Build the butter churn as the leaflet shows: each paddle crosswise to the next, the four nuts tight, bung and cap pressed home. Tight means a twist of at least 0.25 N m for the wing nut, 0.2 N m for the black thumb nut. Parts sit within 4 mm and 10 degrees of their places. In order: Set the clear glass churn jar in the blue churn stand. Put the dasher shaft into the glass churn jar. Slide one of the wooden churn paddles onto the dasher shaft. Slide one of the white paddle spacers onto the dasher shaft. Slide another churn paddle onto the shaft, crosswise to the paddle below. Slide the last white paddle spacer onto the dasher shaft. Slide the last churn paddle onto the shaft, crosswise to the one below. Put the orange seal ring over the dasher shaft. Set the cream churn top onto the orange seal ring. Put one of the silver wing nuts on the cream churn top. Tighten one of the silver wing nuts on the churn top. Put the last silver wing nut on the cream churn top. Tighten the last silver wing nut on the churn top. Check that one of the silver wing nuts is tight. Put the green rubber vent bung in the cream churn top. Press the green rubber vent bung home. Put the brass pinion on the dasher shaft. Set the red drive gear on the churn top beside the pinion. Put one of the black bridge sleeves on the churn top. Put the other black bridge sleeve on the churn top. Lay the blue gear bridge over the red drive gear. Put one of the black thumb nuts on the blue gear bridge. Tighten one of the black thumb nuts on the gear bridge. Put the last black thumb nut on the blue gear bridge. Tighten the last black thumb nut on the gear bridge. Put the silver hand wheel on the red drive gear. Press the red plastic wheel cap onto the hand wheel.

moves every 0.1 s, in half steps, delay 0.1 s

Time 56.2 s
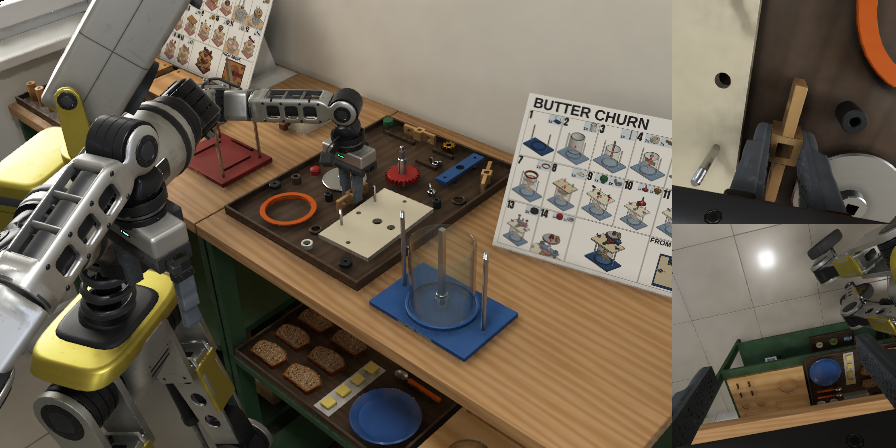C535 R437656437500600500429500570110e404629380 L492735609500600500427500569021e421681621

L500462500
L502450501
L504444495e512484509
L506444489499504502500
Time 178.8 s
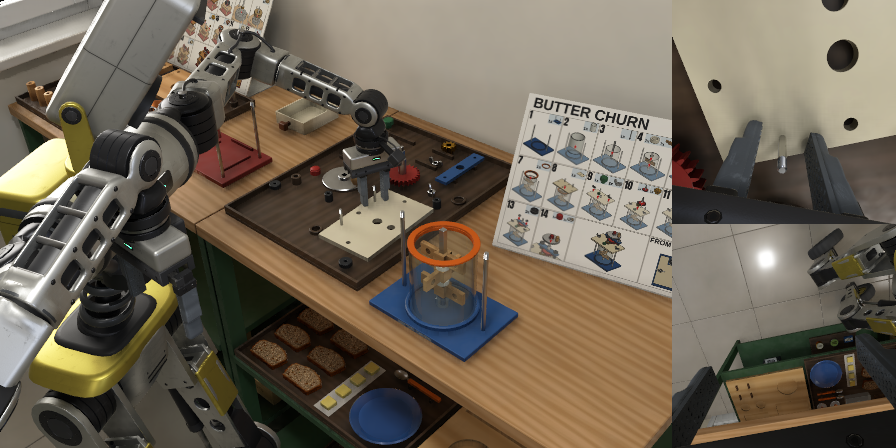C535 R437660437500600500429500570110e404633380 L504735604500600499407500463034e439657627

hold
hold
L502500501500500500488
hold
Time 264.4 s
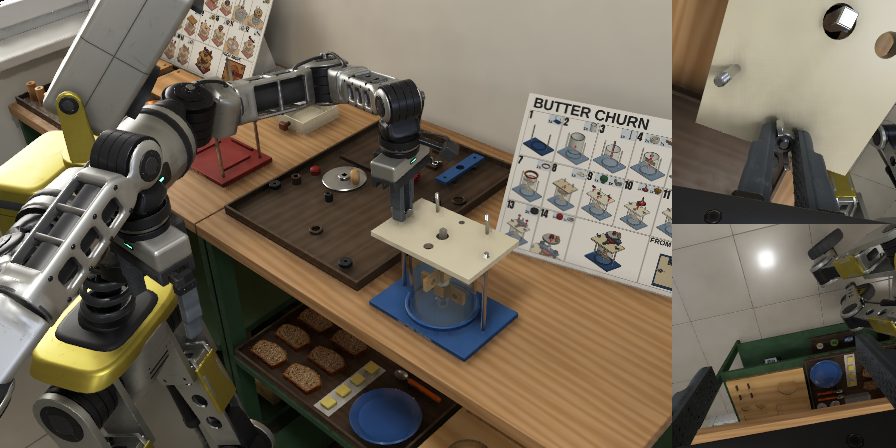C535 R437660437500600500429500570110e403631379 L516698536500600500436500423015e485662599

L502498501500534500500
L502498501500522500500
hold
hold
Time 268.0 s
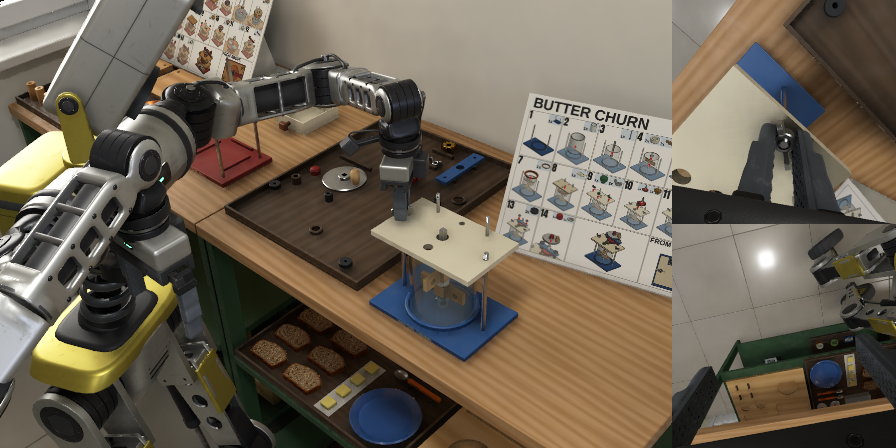C535 R437660437500600500429500570110e403631379 L515698536500600500525500597015e485662598

L503498499501500498521
hold
hold
hold
hold
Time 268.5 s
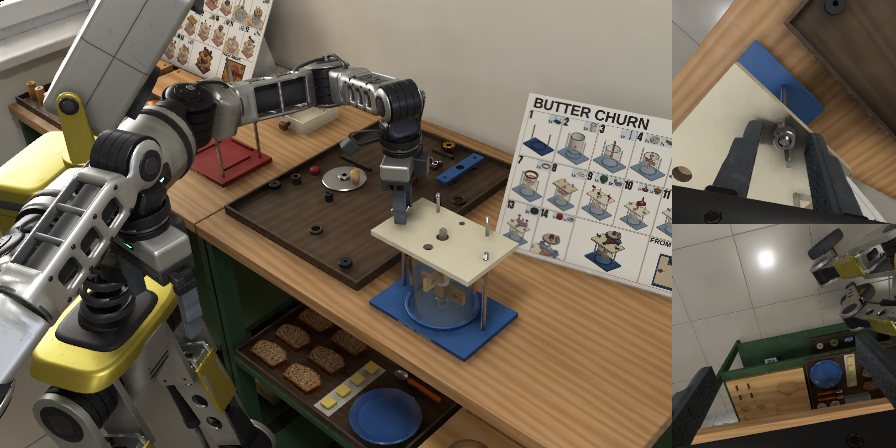C535 R437660437500600500429500570110e403631379 L516697536500600500525499597036e485662598

hold
Re503508503 L500484500
L501466503500500500504e504484501
L503458514499498502500e498462510
L506456530500492500500
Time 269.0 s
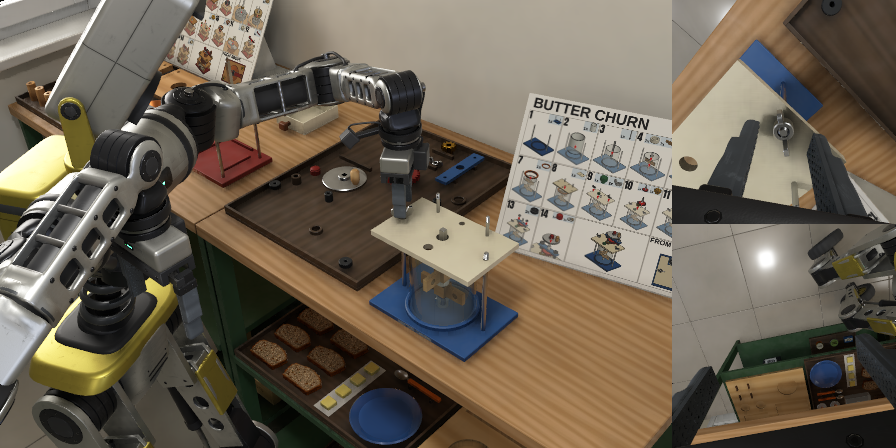C535 R437660437500600500429500570110e404633380 L516691537500600500525500597040e486658599

L515472552500484500500
L522488570500480500500
L522502580500478500500e462490541
L522506585500476500505
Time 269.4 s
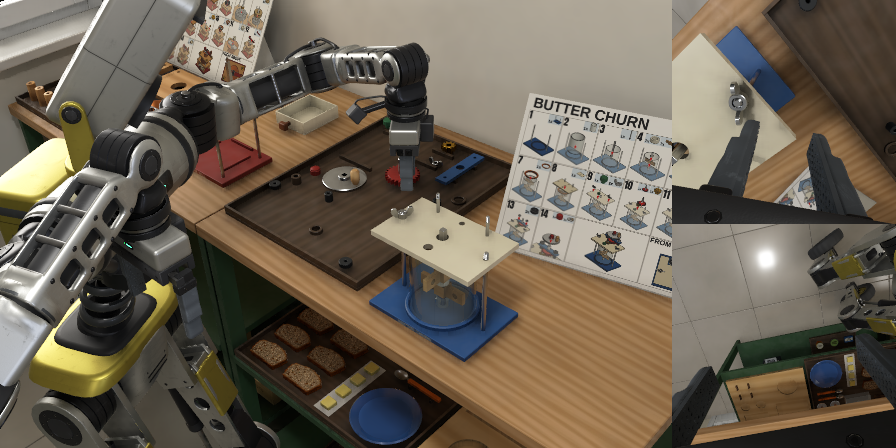C535 R437660437500600500429500570110e404633380 L520688551500600500510500599040e479656606

L520506584500476500500
L519506582500476500503
L520504580500476500500
L519504582500476500500
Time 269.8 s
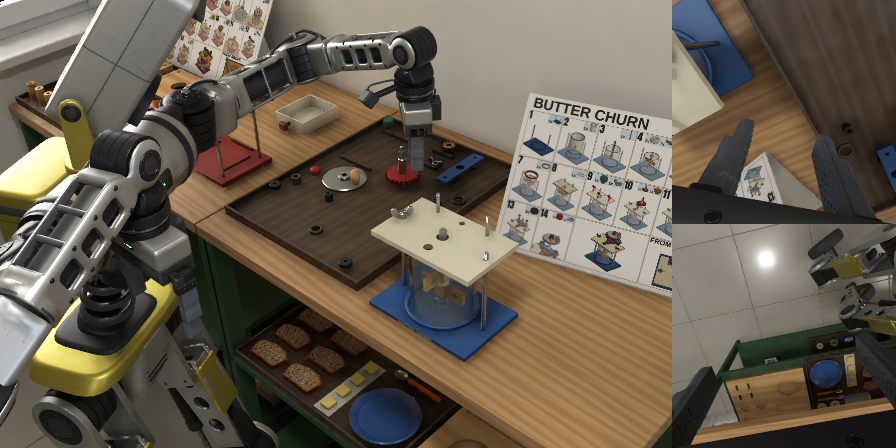C535 R437660437500600500429500570110e404633380 L525689570500600500492500600048e471655613

L520506584500476500500
L519508583502476501500
L516518580502478501500
L515530576501480498503
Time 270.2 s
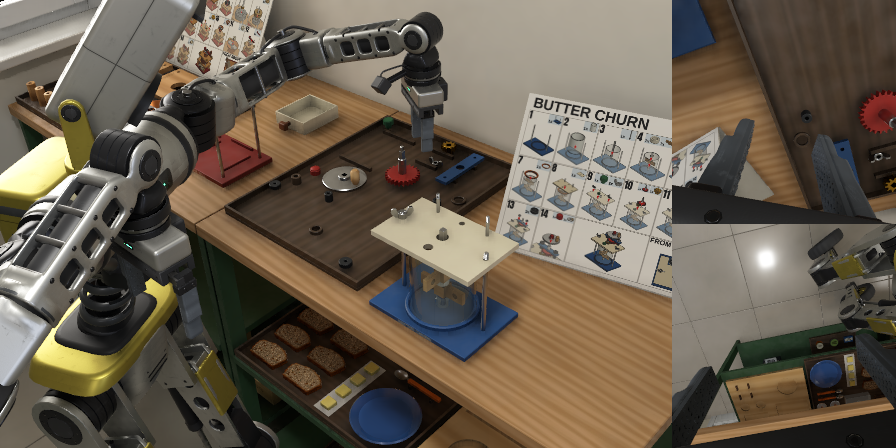C535 R437660437500600500429500570110e404633380 L529691588499600500474500597048e466655617

L515536576501480498500
L516538578500480500500
L518538579500482500500
L519534577501482498500
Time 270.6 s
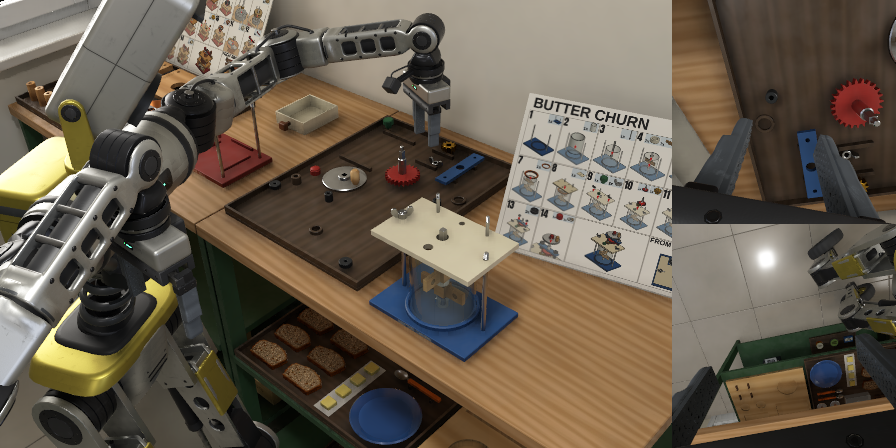C535 R437660437500600500429500570110e404633380 L533700605500600499460501591051e463655618

L514532578503480499500
L511534576502480501500
L511536576500480500500
L513534575501480498504
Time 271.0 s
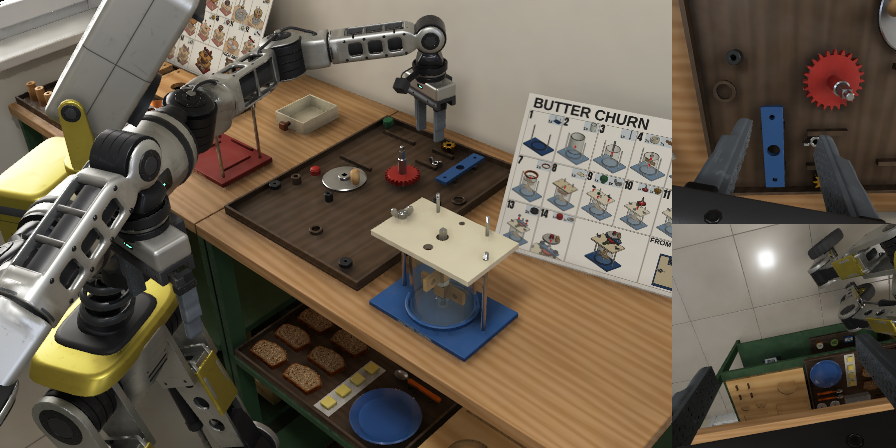C535 R437660437500600500429500570110e404633380 L535707623500600499446500584051e464657618

L514534573503482499500e524504485
L515534565500482500500
L511538551500486500497
L507542534503492499500
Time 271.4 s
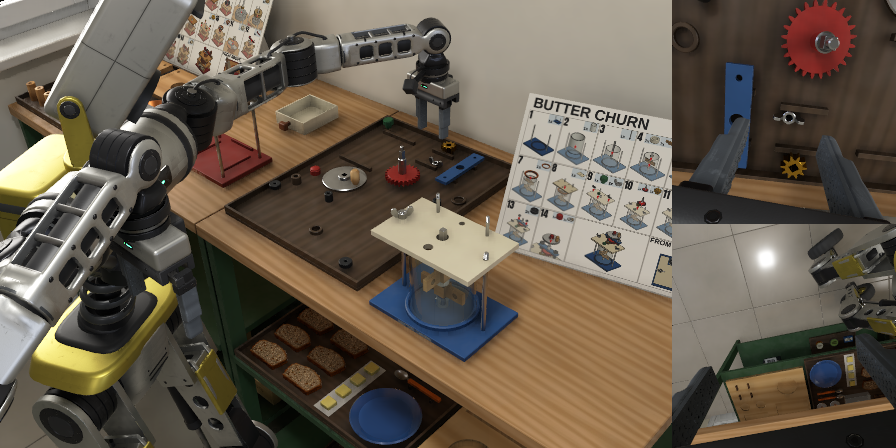C535 R437660437500600500429500570110e403632379 L538715637500600499435500576052e470659613

L506542519
L505542508
L503542503500500500500
L501540504
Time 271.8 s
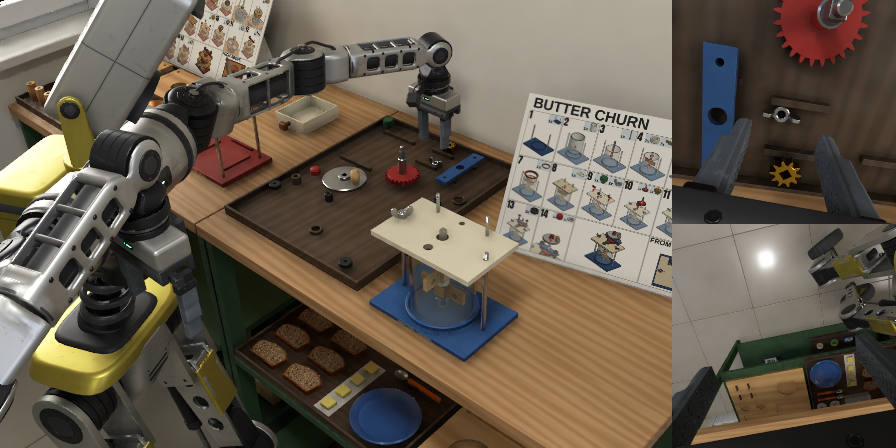C535 R437660437500600500429500570110e403632379 L539725640500600500434500575052e473662610

L501532503
L502522501
hold
L500502500
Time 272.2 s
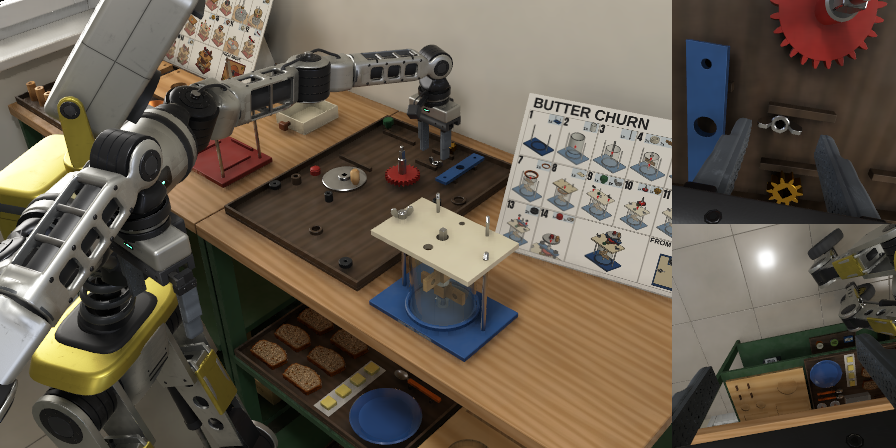C535 R437660437500600500429500570110e403632379 L539730640500600500434500575052e475665609

hold
hold
L500500500500500500503
L501504498
L501510498500498500494
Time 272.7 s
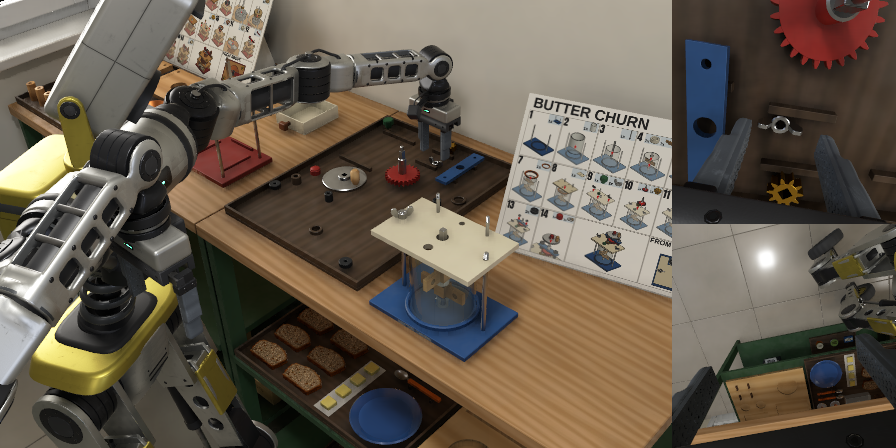C535 R437660437500600500429500570110e404632379 L539730640500600500434500575055e475665609

L503512499
L503510497500498500500
L501508496
L501508498
